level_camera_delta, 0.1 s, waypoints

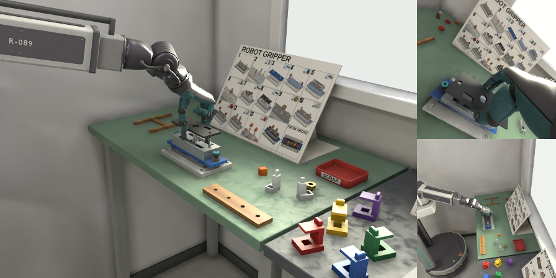R -34 417 1129, -2 100 2, 81 1 59, 52, tips 16 12 123, 24 79 123, 7 79 123, -8 29 65, -17 31 56. Base. Camera 529, 0 38 93, 100 0 0

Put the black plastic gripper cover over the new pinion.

R500503500500500500486t502532491i497482497m499483495r500500499l501499501 B500500500
